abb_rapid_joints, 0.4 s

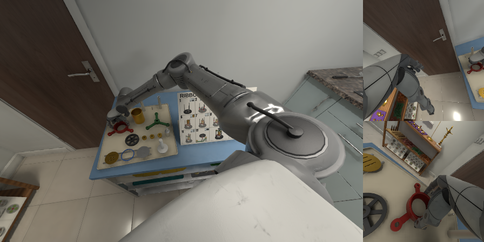R joints 81 30 -100 77 96 -24 -7, 716 10 31, 0 0 -100, 41 91 0, 54, tips 11 3 134, 16 97 135, 7 49 68, -11 46 60. L joints 62 69 -18 124 75 -107 57, 583 315 464, 0 0 -100, -100 0 0, 104, tips 9 10 133, 25 -112 135, 7 -113 135, -11 -113 131. Torso joints 747. Base. Head -35 50. Camera 119 -42 640, 52 -37 -77, -57 -82 0
T_ROB_R: MoveAbsJ [80.8,30.0,-100.3,77.0,96.1,-23.7,-6.8], vmax, fine, tool0;
T_ROB_R: g_MoveTo 53.6;
T_ROB_R: Set_thumb [10.8,2.8,133.9];
T_ROB_R: Set_index [16.1,96.6,135.5];
T_ROB_R: Set_middle [7.1,48.5,68.1];
T_ROB_R: Set_ring [-10.8,46.3,60.0];
T_ROB_L: MoveAbsJ [61.9,69.2,-18.5,124.3,75.3,-106.7,56.9], vmax, fine, tool0;
T_ROB_L: g_MoveTo 103.7;
T_ROB_L: Set_thumb [8.8,9.9,133.1];
T_ROB_L: Set_index [24.9,-112.5,134.8];
T_ROB_L: Set_middle [6.5,-112.6,135.3];
T_ROB_L: Set_ring [-11.3,-113.2,131.3];
Set_torso [746.6];
Set_base [0.0,0.0,0.0];
Set_head [-35.0,50.4];

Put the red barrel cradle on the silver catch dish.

T_ROB_R: MoveAbsJ [85.8,34.6,-100.0,83.5,96.7,-25.8,-3.5], vmax, fine, tool0;
T_ROB_R: g_MoveTo 38.2;
T_ROB_R: Set_thumb [10.7,22.5,133.6];
T_ROB_R: Set_index [17.1,77.8,135.3];
T_ROB_R: Set_middle [7.1,48.5,68.0];
T_ROB_R: Set_ring [-10.8,45.5,60.6];
T_ROB_L: MoveAbsJ [61.3,69.3,-18.4,124.9,75.0,-106.4,57.1], vmax, fine, tool0;
Set_torso [751.0];
Set_head [-34.9,50.4];
